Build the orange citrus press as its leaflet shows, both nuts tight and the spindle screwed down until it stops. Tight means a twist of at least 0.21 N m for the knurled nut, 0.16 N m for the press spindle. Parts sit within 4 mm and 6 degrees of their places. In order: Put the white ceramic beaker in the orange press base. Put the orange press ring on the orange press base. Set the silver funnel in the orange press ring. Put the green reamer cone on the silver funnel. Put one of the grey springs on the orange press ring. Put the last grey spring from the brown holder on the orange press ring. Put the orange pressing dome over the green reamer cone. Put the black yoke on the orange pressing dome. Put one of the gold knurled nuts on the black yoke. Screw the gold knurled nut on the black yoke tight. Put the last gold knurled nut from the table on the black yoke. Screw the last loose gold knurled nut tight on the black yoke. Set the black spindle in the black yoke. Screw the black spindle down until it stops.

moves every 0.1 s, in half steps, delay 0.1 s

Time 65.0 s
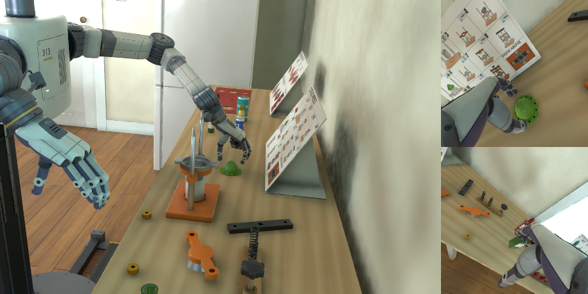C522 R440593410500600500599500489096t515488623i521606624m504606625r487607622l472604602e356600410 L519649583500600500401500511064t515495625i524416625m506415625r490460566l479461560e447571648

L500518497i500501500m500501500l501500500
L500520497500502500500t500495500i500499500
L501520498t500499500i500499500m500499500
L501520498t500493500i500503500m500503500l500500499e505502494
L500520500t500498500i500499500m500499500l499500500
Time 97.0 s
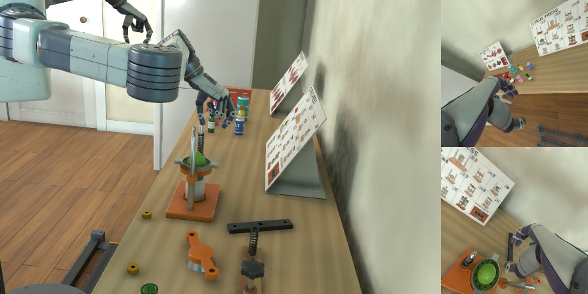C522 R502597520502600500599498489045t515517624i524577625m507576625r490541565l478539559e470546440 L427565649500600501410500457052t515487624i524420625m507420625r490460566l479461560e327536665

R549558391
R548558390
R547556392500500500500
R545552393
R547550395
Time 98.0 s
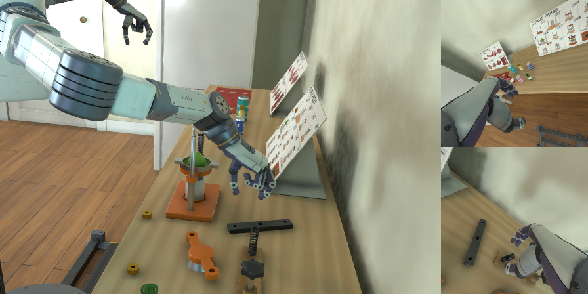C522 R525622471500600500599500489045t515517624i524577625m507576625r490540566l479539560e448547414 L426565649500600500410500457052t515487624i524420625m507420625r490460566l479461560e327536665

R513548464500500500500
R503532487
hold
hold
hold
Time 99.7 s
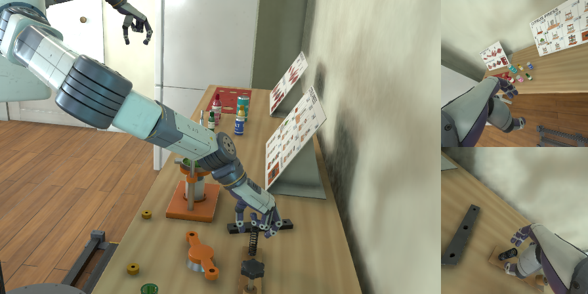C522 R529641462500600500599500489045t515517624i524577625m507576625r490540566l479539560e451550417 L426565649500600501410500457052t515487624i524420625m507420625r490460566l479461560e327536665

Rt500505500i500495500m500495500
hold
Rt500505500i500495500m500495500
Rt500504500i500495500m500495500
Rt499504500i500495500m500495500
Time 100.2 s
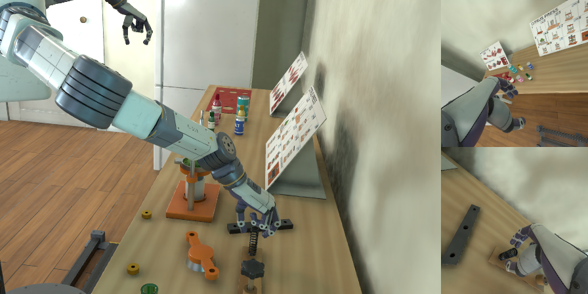C522 R529641462500600500599500489035t516522624i524572625m507571625r490540566l479539560e451550417 L426565649500600501410500457052t515487624i524420625m507420625r490460566l479461560e327536665

Rt499504500i500495500m500495500
Rt500504500i500495500m500495500
Rt500505500i500495500m500495500
Rt500505500i500495500m500495500
Rt500505500i500495500m500495500
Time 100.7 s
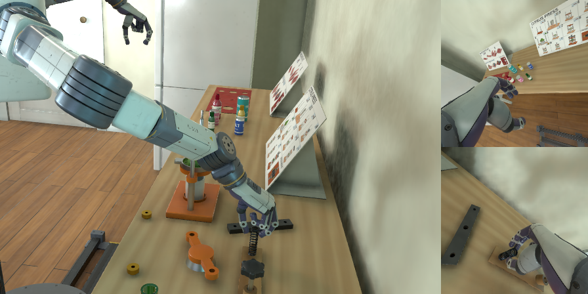C522 R529641462500600500599500489021t515528625i524564625m507563625r490540566l479539560e451550417 L426565649500600501410500457052t515487624i524420625m507420625r490460566l479461560e327536665

Rt500505500i500495500m500495500
Rt500505500i500495500m500497500
Rt500500499i500495500m500500499
Rt500506498i499498499m499496498
Rt501515495i498495497m499492496r500500498l501501498
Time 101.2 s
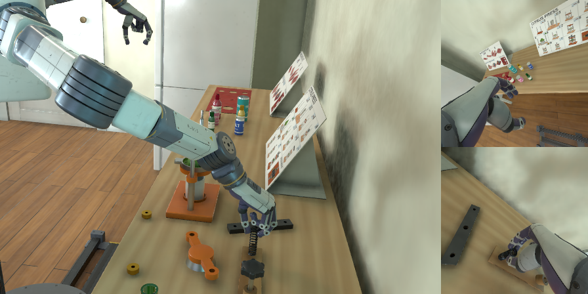C522 R529641462500600500599500489015t515530625i524558626m507560626r490540566l479539560e451550417 L426565649500600501410500457052t515487624i524420625m507420625r490460566l479461560e327536665

Rt502519494i498494497m499491497r500500497
Rl501500497
R500496500i499493498r500500497l501500497
R500478500t501516495i499492497r500500497
R500456500l500500498
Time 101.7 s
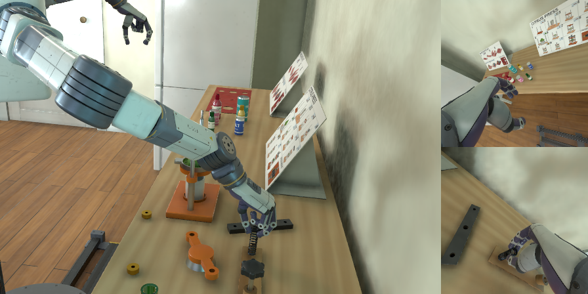C522 R529640462500600500599500489012t515533624i524559625m506559625r490540562l479539556e451550417 L427565649500600501410500457052t515487624i524420625m507420625r490460566l479461560e327536665

R498436503r500500497l500500498
R491426511
R474420533r500501497l500501498
R458416554
R444410565502500501500t501517495m500491496r500501498l500501498
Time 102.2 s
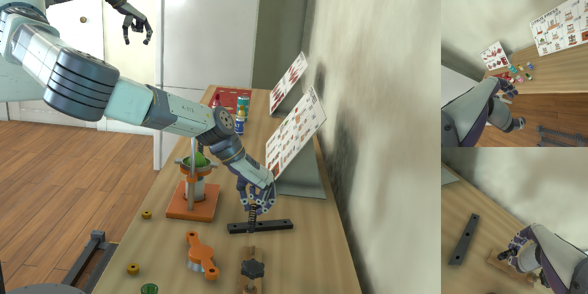C522 R526625466500600500599500489011t515533624i524558625m506559626r490541558l479540553e447546413 L427565649500600501410500457052t515487624i524420625m507420625r490460566l479461560e327536665

R439404564t501519494i498491497m500490496r500501498
R438402563t502521493i498490497m500489495l500501499
R441406563t502522492r500501499l500501499
R441408568502500501500i498489496r499502499
R442408571m499488494
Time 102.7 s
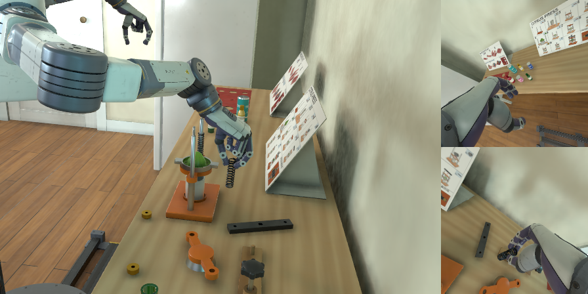C522 R511603481501600501599499489011t515533624i524559625m506559626r490542556l478541551e444543411 L426565649500600501410500457052t515487624i524420625m507420625r490460566l479461560e327536665

R438408573
R435406571e537484527 Le498500499
R436406572502500501500e546480539
R440404573e554474545
R444416568
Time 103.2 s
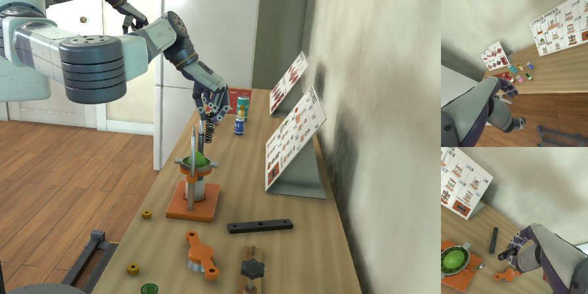C522 R496581497501600502599499488011t515533624i525558625m505559625r489543556l478542551e451540416 L426565649500600501410500457052t515487624i524420625m507420625r490460566l479461560e327536665

R449430562
R466474540
R484514520
R496528505
Rt501515495i497492497m500492497
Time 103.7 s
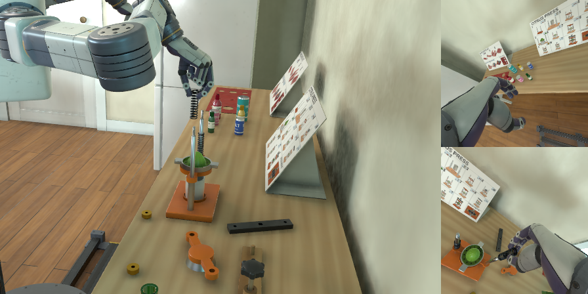C522 R488573507500600502599500488011t515533624i525558625m505559625r489543556l478542551e461537426 L426565649500600500410500457052t515487624i524420625m507420625r490460566l479461560e327536665

R501504498
hold
hold
hold
hold
hold
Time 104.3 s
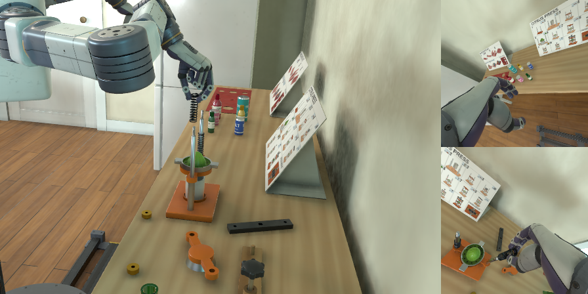C522 R488574507500600502599500488011t515533624i523559625m506559626r489543556l478542551e461538426 L426565649500600501410500457052t515487624i524420625m507420625r490460566l479461560e327536665

R503502500
R503504500498500499500
R504506498497500498500
R503508500
R503508500
R500510500
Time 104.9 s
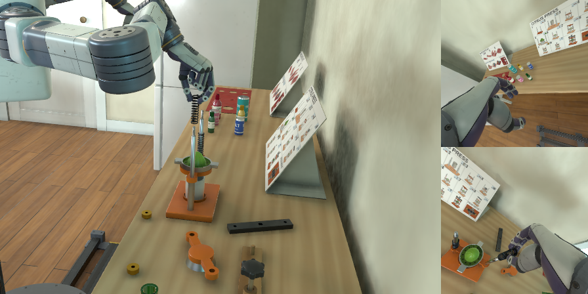C522 R489575506501600501599499488011t515533624i523559625m506559626r489543556l478542551e461538426 L426565649500600501410500457052t515487624i524420625m507420625r490460566l479461560e327536665

R501512498
R500512500
R500512500t500515495i499492497
R500510500
R498512499
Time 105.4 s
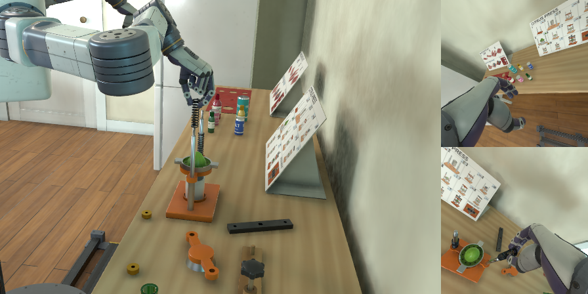C522 R489577506501600501599499488011t515533624i523559625m506559626r489543556l478542551e461539426 L426565649500600501410500457052t515487624i524420625m507420625r490460566l479461560e327536665

R498510499
R500510500
R502510501
hold
hold
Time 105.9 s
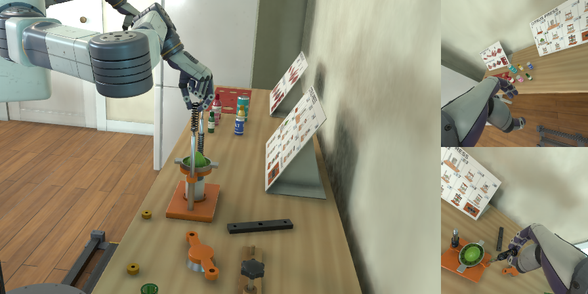C522 R489580506501600501599499488011t514532624i524558625m506559626r489543556l478542551e460540425 L426565649500600501410500457052t515487624i524420625m507420625r490460566l479461560e327536665

hold
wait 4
R500500497
R498502496
R499506494
R498508496
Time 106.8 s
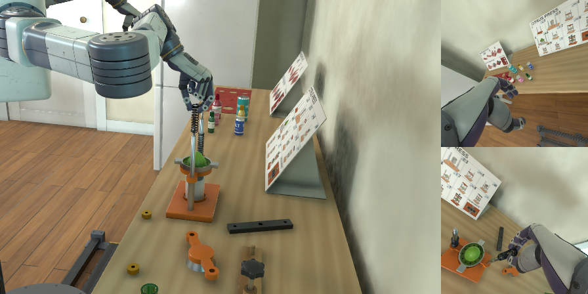C522 R489581506501600501599499488011t514532624i524558625m506559626r489543556l478542551e460540425 L427565649500600501410500457052t515487624i524420625m507420625r490460566l479461560e327536665

R500512497
R498512499
R498514499
R500514500
R500514500
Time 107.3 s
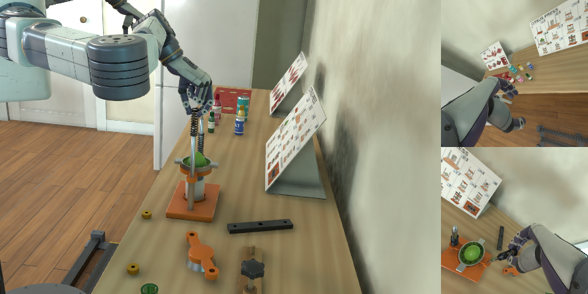C522 R489583506501600501599499489011t514532624i524558625m506559626r489543556l478542551e460541424 L427565649500600501410500457052t515487624i524420625m507420625r490460566l479461560e327536665

R500512500
R500508500
R500504500
hold
hold
R500510500t503516495i499493498
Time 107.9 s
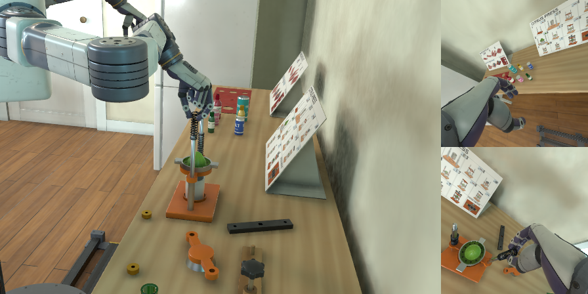C522 R489585506501600501599499488011t514532624i524558625m506559626r489543556l478542551e459542424 L426565649500600501410500457052t515487624i524420625m507420625r490460566l479461560e327536665

R500528500
R500546500
R500556500498500499500
R500562500
R500564500
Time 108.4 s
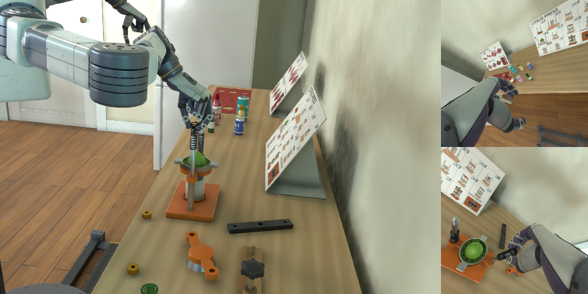C522 R489594506501600501599499489011t516533624i524559625m506559626r489543556l478542551e459544424 L426565649500600501410500457052t515487624i524420625m507420625r490460566l479461560e327536665

R501564498t501519494i498492497m500492496
R501566498t501521492i498491496m500491495
R501560498t501523492i497489496m500490495
R500548500
R500536500
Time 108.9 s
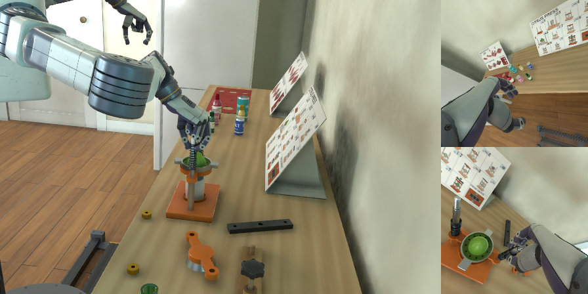C522 R488608506501600500599499489011t516533624i524559625m506558625r489543556l478542551e460549425 L426565649500600501410500457052t515487624i524420625m507420625r490460566l479461560e327536665

R501526498
R501516498t501516495i499492497m500493497
hold
Rt501518494i498491497m500492496
Rt500516494i498493497m500493496
